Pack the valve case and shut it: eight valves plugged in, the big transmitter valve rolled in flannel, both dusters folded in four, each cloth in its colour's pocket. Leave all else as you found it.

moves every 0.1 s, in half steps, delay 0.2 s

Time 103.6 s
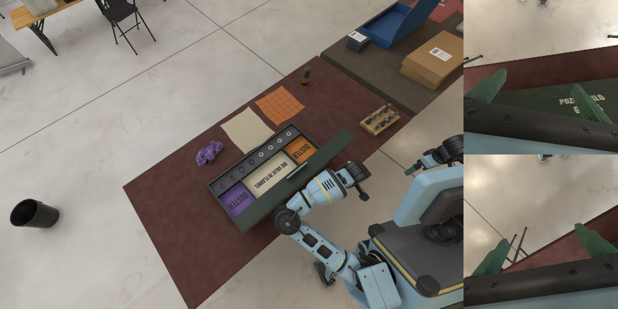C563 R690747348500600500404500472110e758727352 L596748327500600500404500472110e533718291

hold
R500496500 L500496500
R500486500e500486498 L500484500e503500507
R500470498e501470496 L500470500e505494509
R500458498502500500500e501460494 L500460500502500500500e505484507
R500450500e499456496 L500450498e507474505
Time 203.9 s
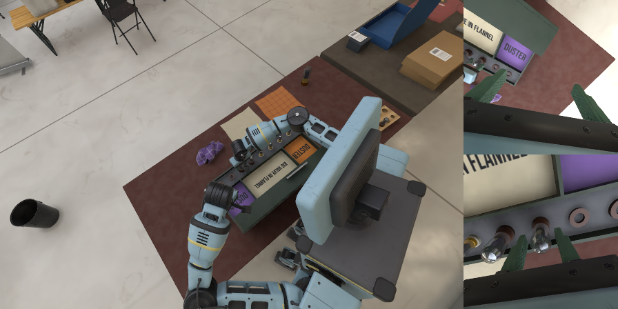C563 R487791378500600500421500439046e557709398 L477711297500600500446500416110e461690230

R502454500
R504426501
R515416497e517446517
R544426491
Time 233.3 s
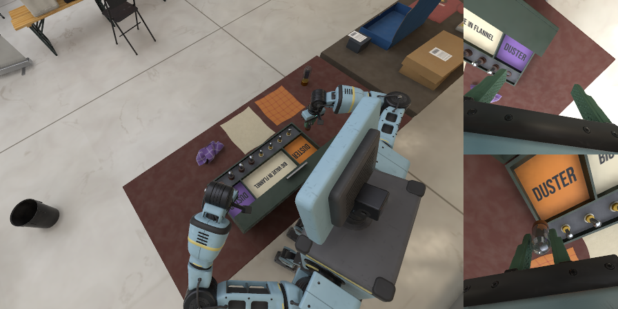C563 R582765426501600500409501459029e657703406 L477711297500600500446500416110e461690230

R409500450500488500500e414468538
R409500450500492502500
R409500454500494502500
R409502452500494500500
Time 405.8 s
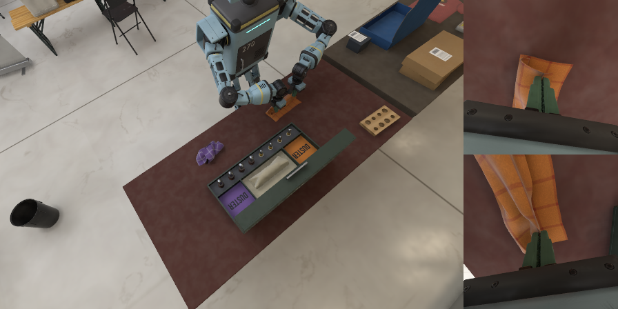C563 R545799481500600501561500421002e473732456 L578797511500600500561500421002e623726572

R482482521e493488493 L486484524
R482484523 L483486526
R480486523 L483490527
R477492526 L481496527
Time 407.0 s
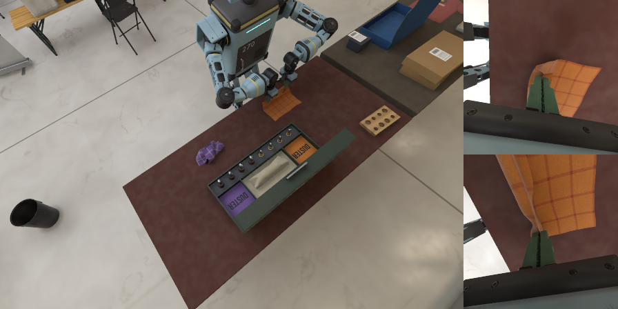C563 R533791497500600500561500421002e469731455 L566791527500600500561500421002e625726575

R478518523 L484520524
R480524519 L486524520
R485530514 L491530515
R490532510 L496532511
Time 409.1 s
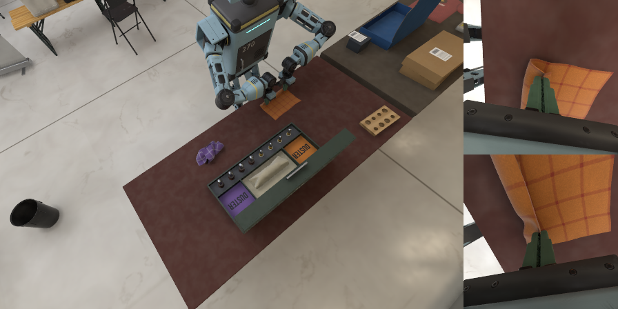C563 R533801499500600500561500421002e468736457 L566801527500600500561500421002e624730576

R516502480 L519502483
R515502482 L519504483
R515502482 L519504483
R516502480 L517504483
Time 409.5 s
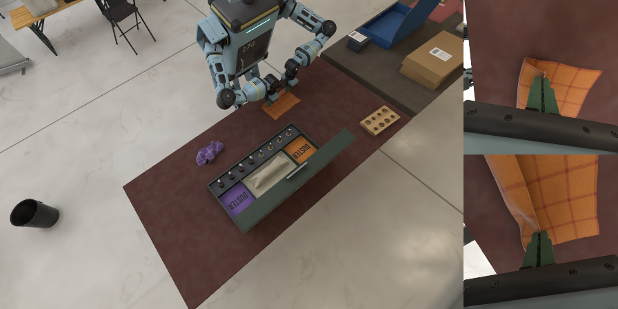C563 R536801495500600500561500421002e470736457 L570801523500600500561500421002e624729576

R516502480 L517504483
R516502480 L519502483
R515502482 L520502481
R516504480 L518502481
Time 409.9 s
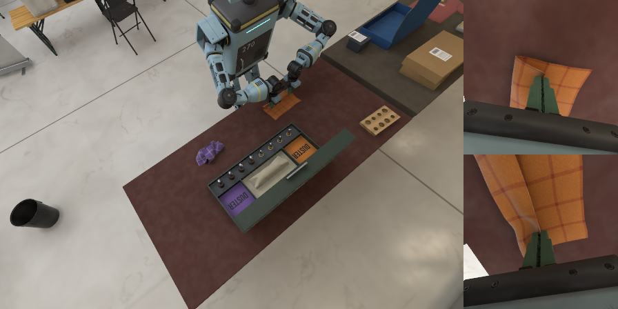C563 R540801490500600500561500421002e472735457 L574801519500600500561500421002e624729575

R516502480 L518502481
R516500480 L517502483
R515500482 L519502483
R515502482 L517502483
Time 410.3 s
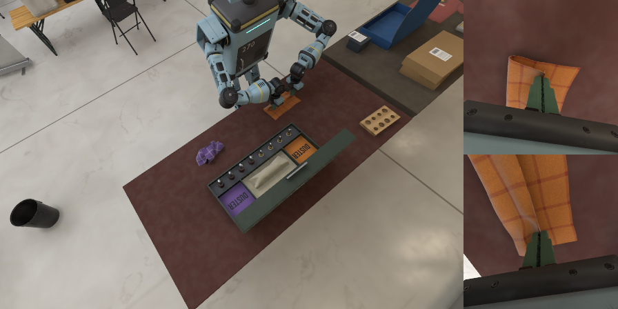C563 R544801487500600500561501421002e473734457 L577801515500600500561500421002e624728574

R513502484 L515502486
R508502489 L510502492
R503502494 L507502495
hold
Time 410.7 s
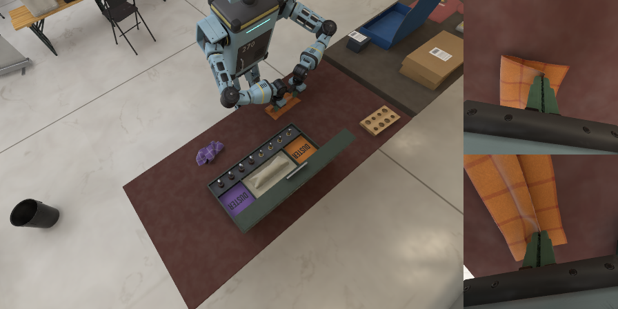C563 R547801483500600500561500421002e475733457 L580801512500600500561500421002e623728573

hold
hold
R498498500496500497500 L502500502496500497500
R500492502491500494500 L501494504491500492500
R499488504486500489500 L501490506488502490500e509490508
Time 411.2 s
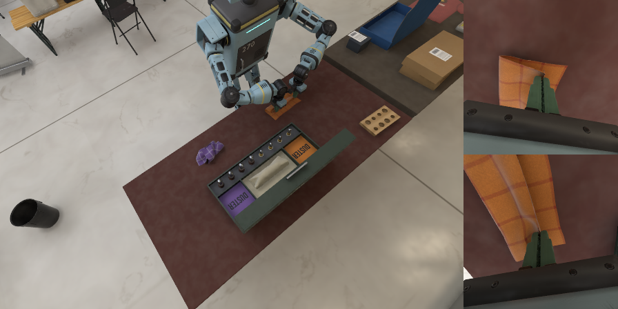C563 R547801483500600500561500421002e475733457 L581801511500600500561500421002e623727573

R497488504484500487500 L499488506484502487500e509490508
R498490502482500487500 L499490504482500485500e507496509
R498492502480500486500 L501492504482500485500
R500494502480500486500 L501496504482500487500
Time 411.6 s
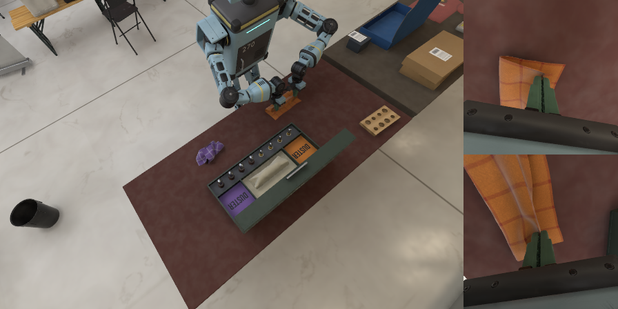C563 R547799484507599492560489421002e474733456 L581799512507599491560489421002e625726574

R500498500482500487500 L500498502482500487500
R498498500482500487500 L500498500482500485500
R498498500482500487500e498500500 L502498500482500485500
R498498498484500489500 L502498500486498487500
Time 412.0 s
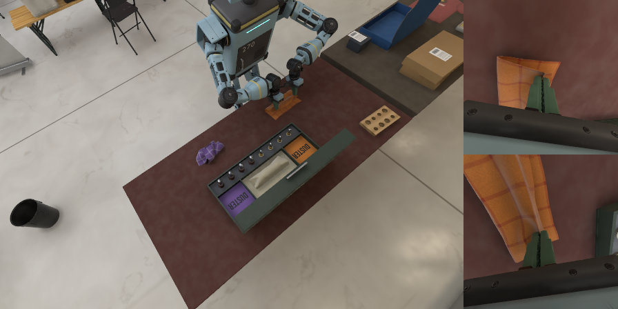C563 R547797484518596478558472424002e472733456 L581798512517596477558472424002e626727577

R500498498489500492500 L502500502489498492500
R498500500494500497500
hold
L502500500500500498500
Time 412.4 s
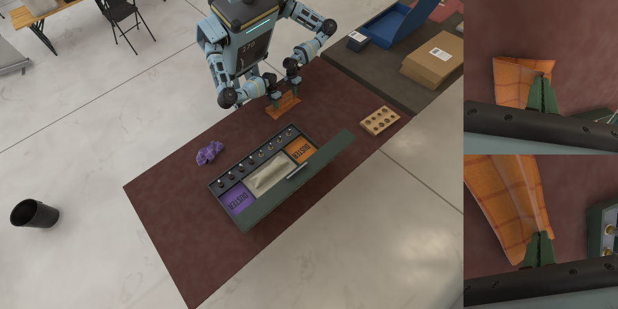C563 R547797484526591468555459428002e472734456 L581797512525591467556459428002e625729577

hold
hold
R500506498 L502504500
R503510496 L504508499
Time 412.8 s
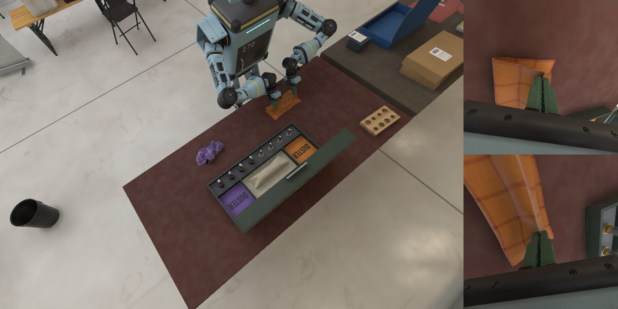C563 R547797484526591467555458428002e472734456 L581797512526591466555458428002e625729577

R503512494 L504514499
R503514494 L504516499
R503518496 L504518499502500500500
R501518496504500503500 L505518497504500503500
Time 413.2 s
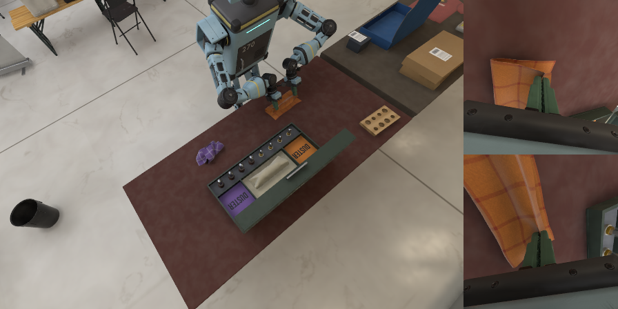C563 R548799483526591467555458428002e472735457 L581799512526591466555458428002e625730578

R501518496507500505500 L504518499507500505500
R501518496509500508500 L502518500511500506500
R500516498512500510500 L502516500515500509500
R500514500516500513500 L502514500516500511500
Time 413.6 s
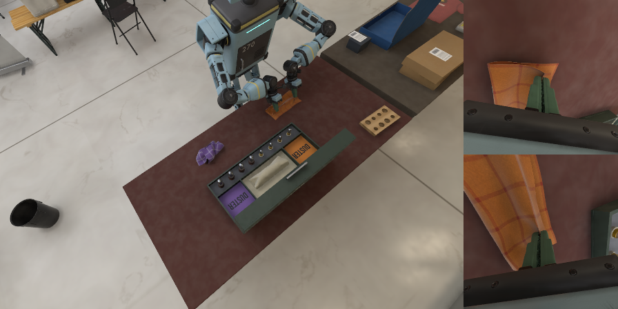C563 R548802483525592469556461427002e472735457 L582802511524592468556460427002e624730578

R500510498516500515500 L502510500518500513500
R500508498518500515500 L500510502520500514500e500488488
R498506500520500516500 L500508500520500514500
R498506500518500513500 L502506500518500513500
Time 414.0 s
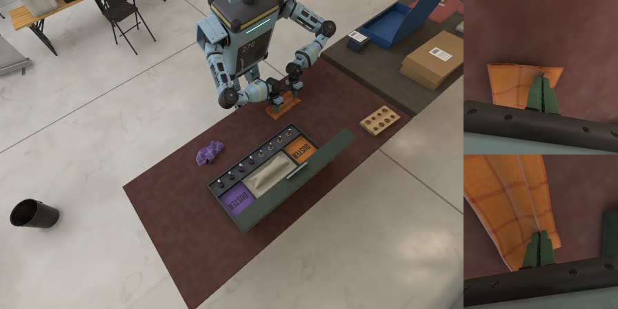C563 R548805483517596479559473424002e473735457 L582805511516596479559473424002e624730576

R500504498518500513500 L502504500518500513500
R500504498518500515500 L502504500518500513500
R500502498516500513500 L500502500516500511500
R500500500511500508500 L500502500513500508500
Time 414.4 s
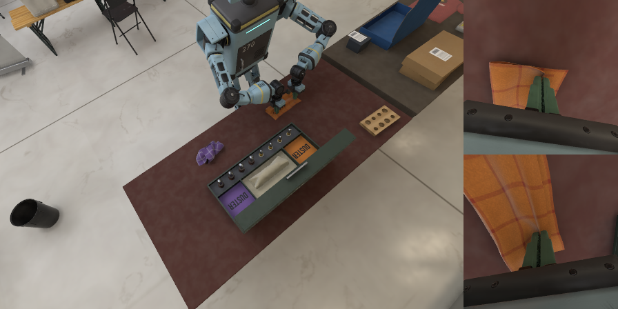C563 R548806483507599492561489421002e475735458 L582806511507599491560489421002e624728574

R498500500505500505500
L502500502
hold
hold
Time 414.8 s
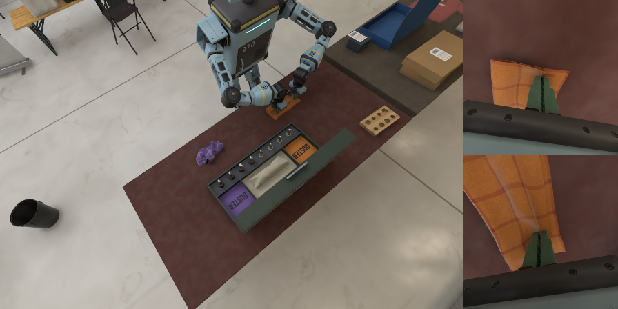C563 R548807483501600500561499421002e477734458 L582806511501600500561499421002e623728572

R500504498 L502506500
R500506498502500500515 L502510500502500500514
R500506498502500500505 L502508500502500500505
R501504496 L504504499502500500504
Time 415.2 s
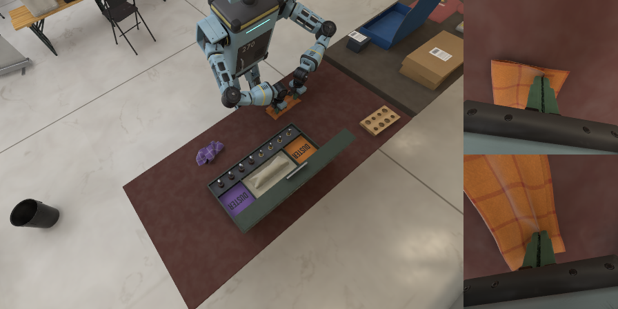C563 R548807482500600500561500421002e477735458 L582807511500600500561499421002e623729572

R503502496500500502497 L503504496
R503502496500500502507 L505504495500500500505
R503502494 L505504495
R503502494500500500504 L505504495500500500505
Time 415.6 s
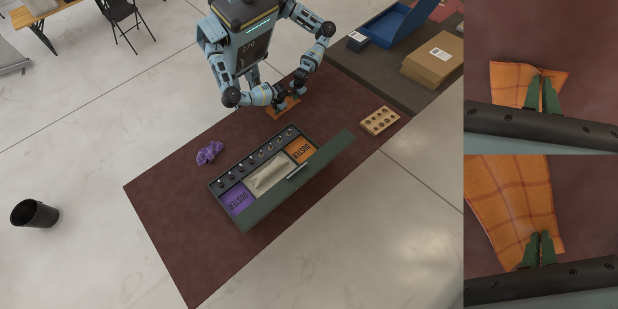C563 R548807482500600500561500421008e477735458 L582807511500600500561500421007e623729572

R505502495 L505504495
R505502495500500500504 L503502494500500500504
R505502495 L503502494
R505502495500500500504 L503502494500500500504
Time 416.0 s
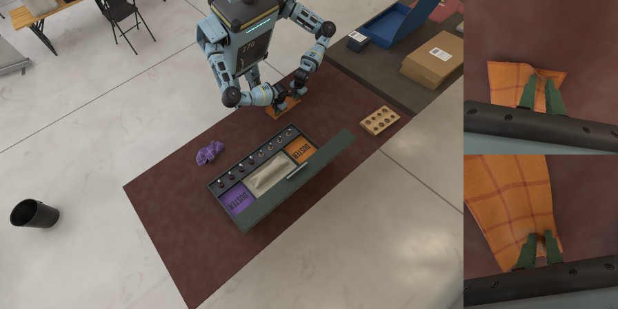C563 R549807481500600500561500421016e478735458 L583807510500600500561500420016e623729572

L503502494
R505502497500500500505 L501502494500500502504
R505502495 L501502494
R505502497 L503502496
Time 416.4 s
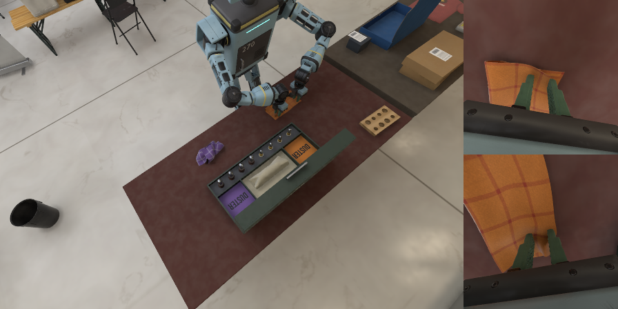C563 R549807480500600500561500421028e478734458 L584807509501600500561500421028e622729571

L503502496
hold
R502500500 L500500498
R502496500 L500496498
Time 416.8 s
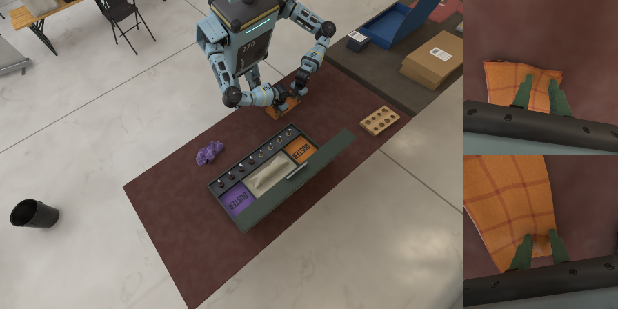C563 R550807480499600500561500421028e478734458 L584807509500600500561500421028e622729571

R502490500 L500490498
R502484500 L498484500
R502476500 L498476500
R502468500 L500468500
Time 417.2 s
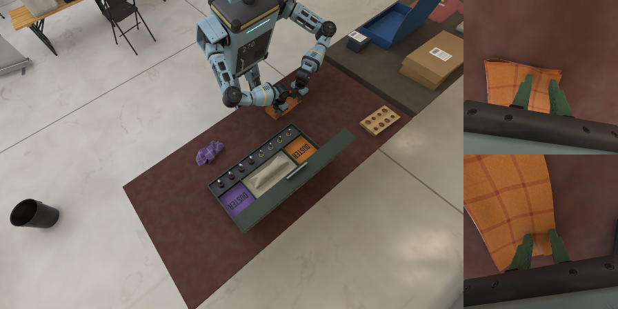C563 R550805480500600500561500421029e478733458 L584805508500600500561500421028e623728571

R500460500 L500460498
R500460500 L500460500
R500474500 L500476500
L500492500
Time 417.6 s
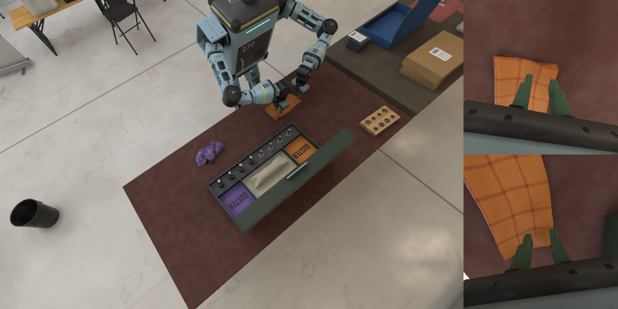C563 R550798480500600500561500421029e478731457 L584798508500600500561500421028e624725572

hold
hold
R498498502500494500500 L502488500500500502500e506488503
R495498503500484500505 L506476499497500506500e510482512
R493496503500474500500 L513460498492500509500e518480525
